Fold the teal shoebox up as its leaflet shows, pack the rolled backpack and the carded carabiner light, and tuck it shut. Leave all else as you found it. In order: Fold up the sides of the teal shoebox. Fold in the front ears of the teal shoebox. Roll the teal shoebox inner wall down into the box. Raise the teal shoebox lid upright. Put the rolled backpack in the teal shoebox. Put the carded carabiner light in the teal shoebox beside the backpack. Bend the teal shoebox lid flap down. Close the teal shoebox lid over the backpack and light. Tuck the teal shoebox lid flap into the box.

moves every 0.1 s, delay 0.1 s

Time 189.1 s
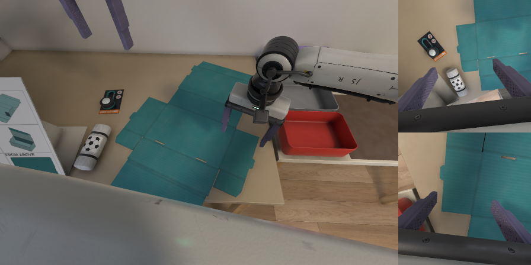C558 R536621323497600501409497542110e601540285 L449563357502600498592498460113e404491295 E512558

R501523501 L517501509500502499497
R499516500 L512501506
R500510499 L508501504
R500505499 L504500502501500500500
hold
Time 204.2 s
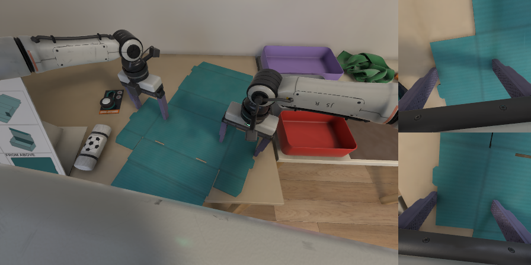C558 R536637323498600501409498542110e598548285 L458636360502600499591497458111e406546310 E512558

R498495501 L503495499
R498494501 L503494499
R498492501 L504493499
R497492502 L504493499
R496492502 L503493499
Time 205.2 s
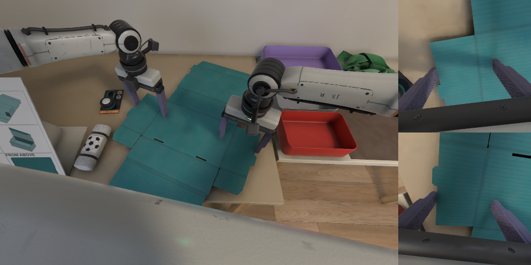C558 R535630323499600501409499542111e599545285 L458630360501600499591498458111e405543310 E512558

R492491504 L508492497
R492491504 L509492497
R496493503 L506493498
R498494501 L503494498
R497495501 L503495498
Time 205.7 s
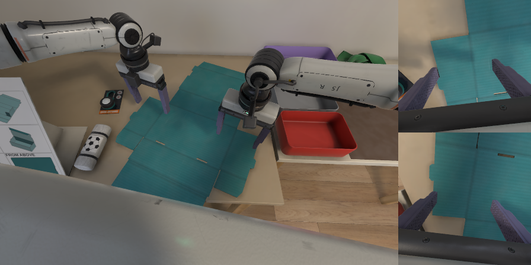C558 R532626324498600501409497542110e597543287 L461626359503600499590497457110e405542310 E512558

R497496501 L503495499
R498497501 L503497500
L502499500
hold
hold
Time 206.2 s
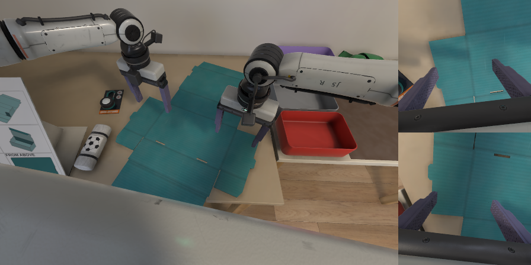C558 R531624325497600501409497542110e597542287 L462624358503600499590497458110e405541310 E512558

R501501500 L499500500
R502502499 L498501501
R503503499 L497502501
R505503499 L495503502
R506504498 L494504503
R507505497 L493505502
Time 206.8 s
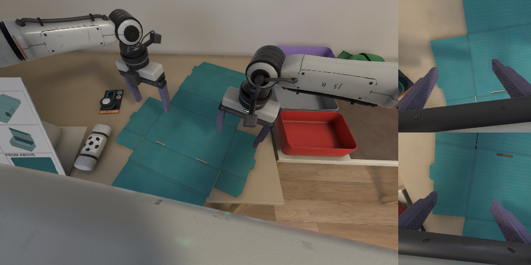C558 R533625324497600501409497542110e598542286 L461624359503600499590497457110e405542310 E512558

R507506496 L493506502
R506507496 L494506502
R505507497 L495507502
R505507498 L496507501
R503507499 L497507501
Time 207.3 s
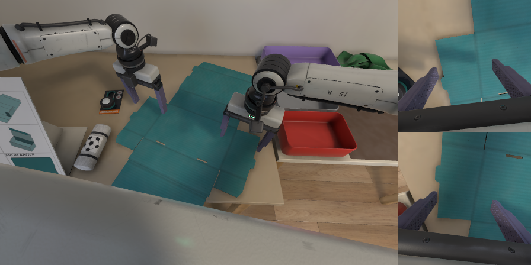C558 R536628323497600501409497542110e601544284 L458628360503600499590497458110e404543309 E512558

R502507499 L498507501
R501507500 L500507500
R501508500 L500507500
R500509500 L500508500
R500509501 L500508500
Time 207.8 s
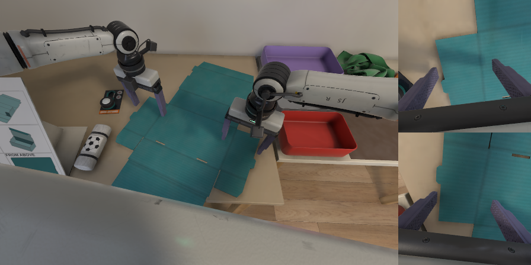C558 R537632322497600501409497542110e601546284 L457631360503600499591497458110e404545309 E512558

R500508501 L500508500
R499508501 L501507499
R497505501 L503505498e503500502
R496501502 L504502498e502496502
R496500502 L503500499e502498502
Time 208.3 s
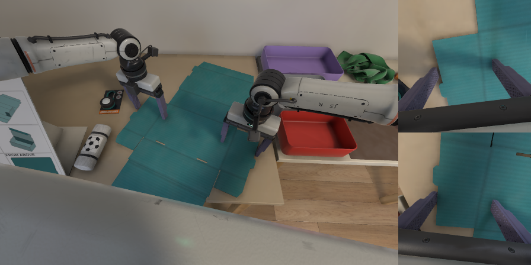C558 R537637323497600501409497542110e600548284 L457636360503600499590497458110e405546309 E512558

R497500502 L502500499
hold
L503500499499500500500
hold
hold
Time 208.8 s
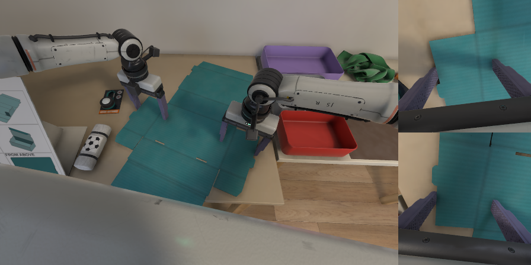C558 R536636323498600501409498542110e599548285 L458635360502600499591498458111e406545310 E512558

R497500501 L503501499500500499500
R496500501 L504501498
R496499501 L505500498
R495498501501500501500 L505499498499500498500
R495496501502500502500 L505497497498500497500
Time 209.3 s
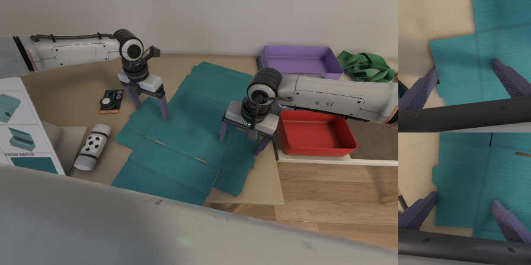C558 R536636323498600501409498542111e598548285 L458636359501600499591498458111e406545310 E512558

R495494501502500503500 L505495497498500496500
R495493502502500504500 L505493497
R495492503502500504500 L506491498499501496500
R495490503501500504500 L506491498498501496500
R494490503501500504500 L506491497498500496500
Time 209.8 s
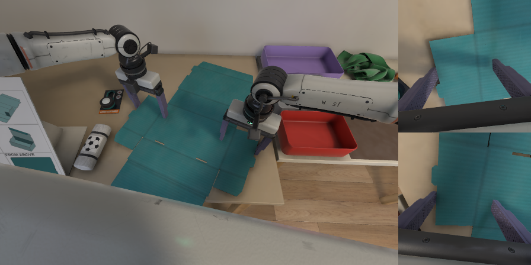C558 R536634323496600503409495542111e601547284 L458633359505600498591495458111e404544309 E512558

R494490503502499504500 L507492497498500496500
R493490503 L507491498
R493490503502500504500 L508491498498501496500
R493490503502500504500 L508491497
R494490503502500504500 L507493497498500496500
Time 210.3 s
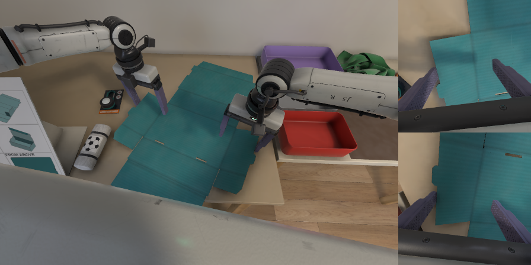C558 R535629324492600504410491542111e603545283 L459628359509600495590490458111e403543309 E512558

R494492503502500504500 L507494497
R495495503 L506497497499500497500
hold
hold
L505500498
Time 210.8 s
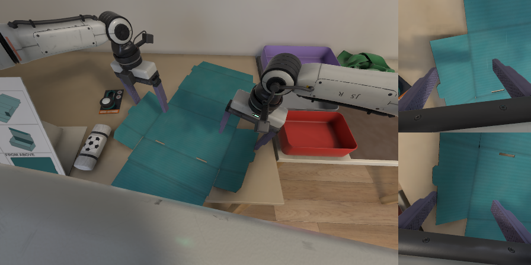C558 R534626324489599505410488542111e604544282 L460626359511599494590487459111e402543308 E512558

hold
R494497502 L506498498
R493495502 L507496497
R492494503 L508494497
R491494503 L509494497
R490493504 L509493496499501498500
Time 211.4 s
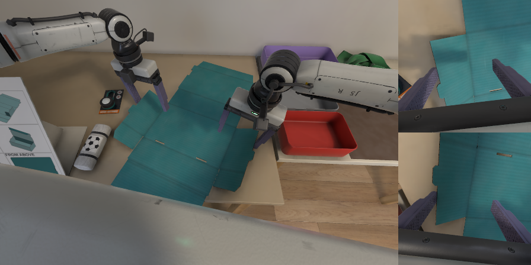C558 R533624325489599505410488542111e603544283 L461624359511599494590488459111e402542309 E512558

R490492504 L510493495
R490493505 L511494495
R490494505 L511495494
R489494505 L511496494
R490495504 L509497495
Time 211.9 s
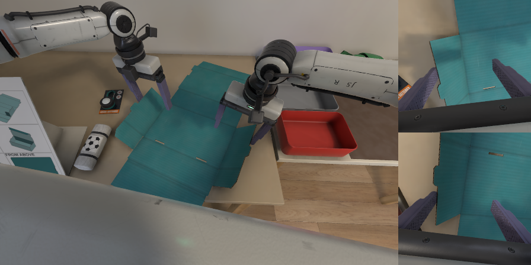C558 R530621326489599505410488542111e601542285 L464620357511599494590487458111e403541309 E512558

R491497503 L508498496
R492498503 L508500496
R493499503 L508501496
R492500504 L508501495
R491500505 L509501495
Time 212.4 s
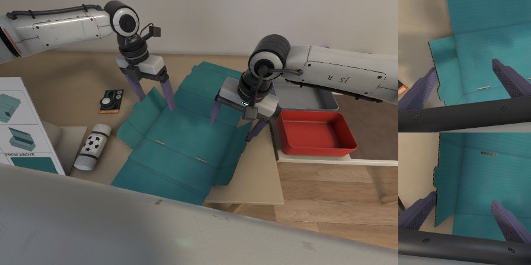C558 R526619328488599506410487542110e598542286 L467619355512599494590487458111e404541310 E512558

R491500504501500501492 L510500496499500499492
R493500503 L509500496
R495500503500500501482 L507500497500500499482
R496500502
R496500501501500501482 L503500498500500499488
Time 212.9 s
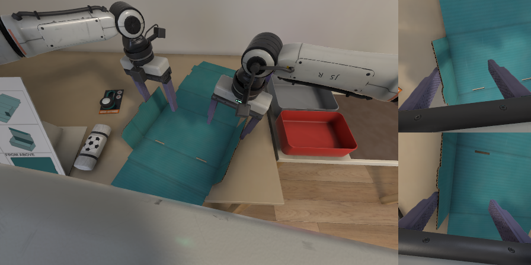C558 R523619329488599506410487542092e595542288 L471619354512599494590486459093e405541310 E512558

R496500501 L504499498
R497500501500500500489 L504499498499500500490
R497500501 L503500499
R497499501500500500490 L503500499500500500489
hold
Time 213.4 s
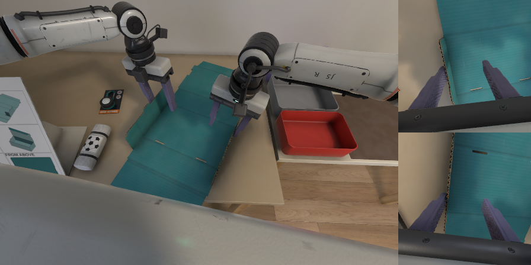C558 R521619330488599506410487541063e594542288 L472619353512599494590486459063e406541311 E512558

R499499501500500501490 L503500498500501499490
R498500501
R497501501501500500491 L503500499500500500491e500497500
R497502502 L503501499e503497502
R497502502 L503502498
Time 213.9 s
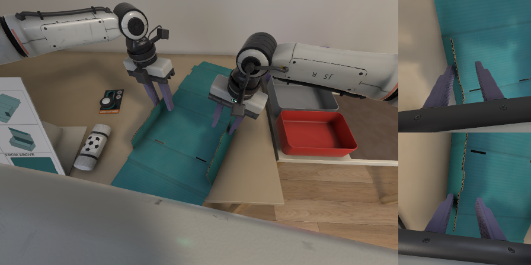C558 R521619330488599506410486541044e593542289 L473619353512599494590486458044e406541311 E512558

R496502503 L505503498
R495502503 L506503498
R495502503 L505502498
R496502502 L504501498
L503501498
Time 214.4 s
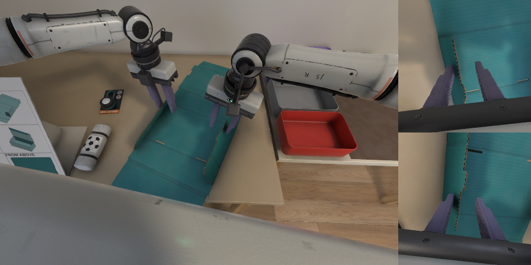C558 R519621331488599506410486541044e591543289 L475620352512599494590486458044e407541311 E512558

R498501500 L503501498
hold
hold
hold
R502500499499500500500 L498500501
R505499497499500499505 L495500503500500501505
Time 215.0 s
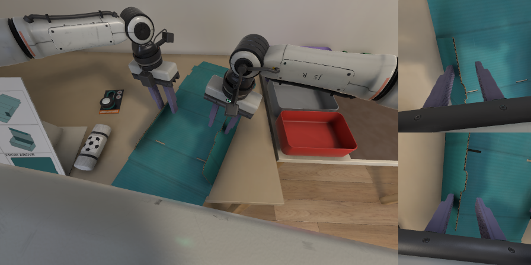C558 R518621331488599507410486541044e590543290 L476621351512599494590486458044e408541312 E512558

R509498496499501498500 L491499505501500502500
R511498495499500498509 L488499506501500502509
R511498495499500497500 L488499506501500503500
R511499496498500497500 L489499505502500503512
R509499495498500497500 L490499503502500503500
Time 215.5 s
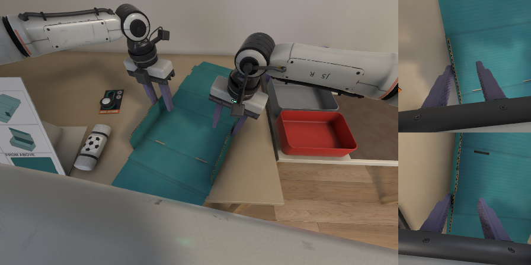C558 R523620329492600505410491542053e592542289 L471620354509600495590490458053e407541311 E512558

R507500493499500497504 L490499501501500503500
R505501491499500497500 L490499499501500503500
R504501489 L490499496501500502503
R502501487499500498500 L489500493501500502500
R500501486498500497503 L488501492501500503500
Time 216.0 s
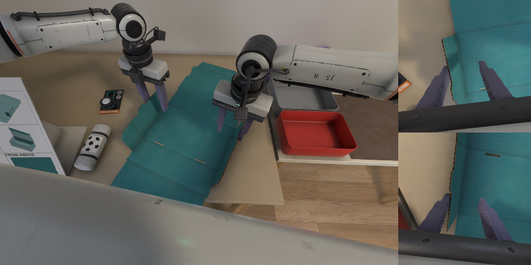C558 R526620325497600502409496542057e594541288 L466619354504600498591496458059e404540310 E512558

R498501489 L490501493
R499501493499500499500 L494500494500500501500
R500501496
hold
L500500500
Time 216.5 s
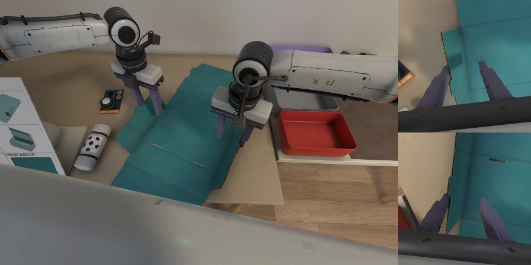C558 R526620320500600501409500542060e594540289 L461620350501600499591499458059e401539308 E512558

hold
R500500501500500500510 L500500500500500500512
hold
R501500500501500501525 L499500500500500499527
R502500500501500502500 L499501501499500498500
R503501499501500503515 L499501501499500497510
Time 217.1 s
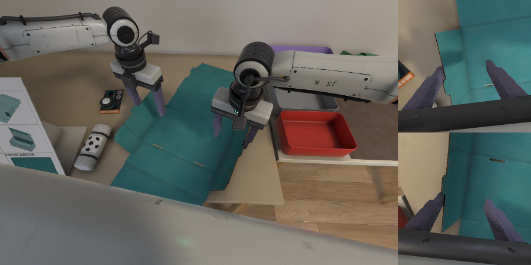C558 R527620320499600501409498542085e594540288 L461620350502600499591498458086e400539308 E512558

R502501500501500503500 L499501501499500497500
R502500500501500502500 L500501501
hold
L500500501
hold
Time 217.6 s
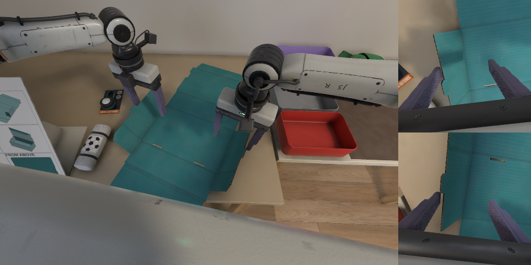C558 R528621320495600503409495542096e598541286 L461620351505600498591495458096e399540307 E512558

hold
R497501503501500501500 L502501500499500499500
R494502506501500502496 L505502499499500498496
R493502506501500502500 L507502499499500498500e501497501
R493502505501500502488e496499502 L508503498499500498488e502497502
R492502505501500502500 L508503497499500498500e502502501
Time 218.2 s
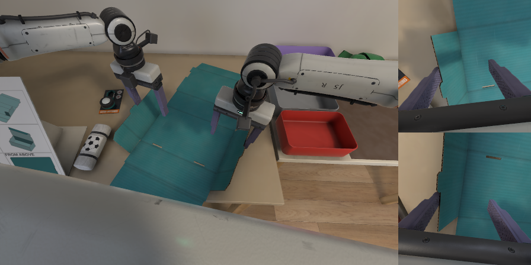C558 R525621322493600504409492542088e597542287 L463620351507600496591492458086e400539307 E512558

R491502504501500502490 L508502496499500497490
R492501503501500502500 L508501496499500497500
R492500503501500503490 L507500496499500498490
R493499503501500503500 L507500496499500498500
R493500503501500502489 L507500497499500498490
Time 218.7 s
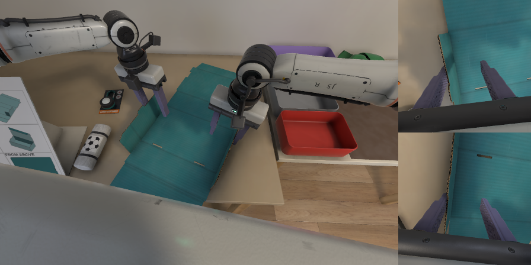C558 R521622324489599505410488541065e595542288 L467621349511599495590488458064e401540308 E512558

R494500503502500502500 L506501498499500498500
R494500503502500502500 L506501498499500497500
R493500503501500503500 L507501496498500497500
R491501504501500504500 L509502495498500497500
R490502505502500504500 L510503495498500497500
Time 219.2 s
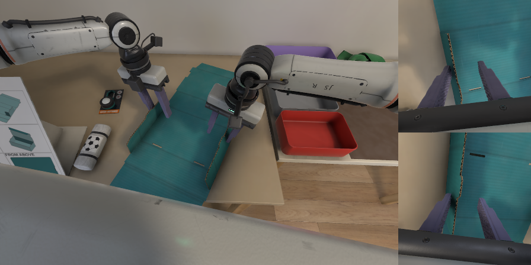C558 R517622325485599507410483541054e594543288 L471621347516598492589483459055e401541308 E512558

R491504505502500503500 L509504496498500496500
R491504505502500503500 L509505496499500496500
R492505504502500504500 L509505496499500496500
R492506503501500504500 L509505495498500497500
R493506503501500503500 L508506495498500497500
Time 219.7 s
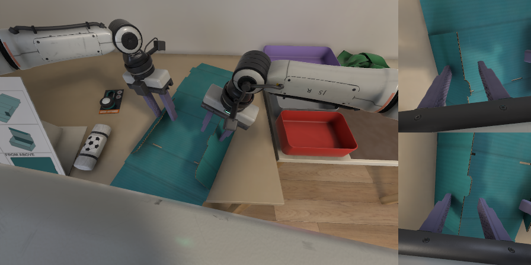C558 R513624328478597511412476540054e594546288 L475624345522597490588476459055e402543308 E512558

R494507503502500503500 L507507496498500496500
R494509502502500504500 L506507497498500496500
R494510502501500504500 L506509497498500497500
R493513503501500503500 L507511496498500497500
R493516503501500504500 L507513496498501496500
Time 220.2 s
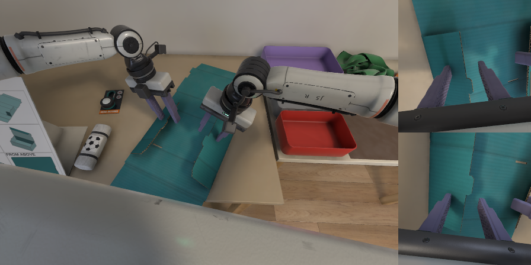C558 R511626329474596513413472540055e594548288 L477626345526596488587472460055e402546308 E512558

R492517502502500505500 L508516495497501495500
R492519503 L508518495
R493519503501500504500 L508519496497501496500
R493519503 L507519496497501496500
R494518503501500504500
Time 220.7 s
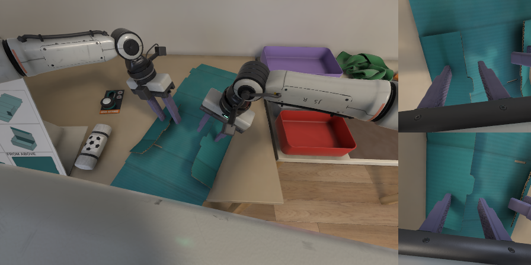C557 R510627330472595514414469540054e594550288 L478627345528595488587470460055e402547309 E512558

L506517497497500496500
L506517497
hold
R494519503
hold
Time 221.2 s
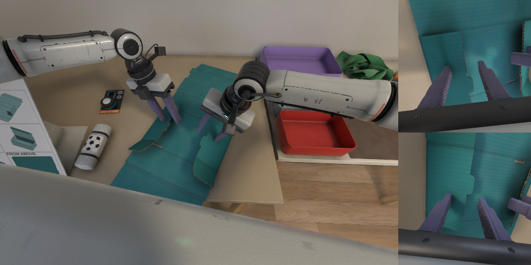C557 R510627330472595514414469540054e594550288 L478627345528595487587469461055e402547309 E512558

hold
hold
hold
hold
hold
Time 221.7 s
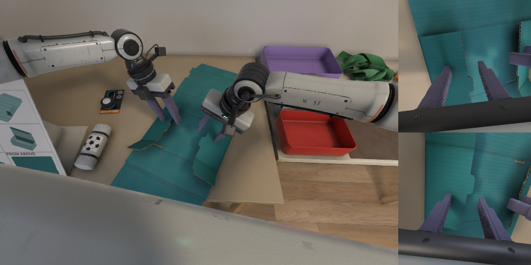C557 R509628330472595514414468539054e594550288 L479627345529595487587469461055e402547309 E512558

hold
L505515497
L505514497498501497500
hold
hold
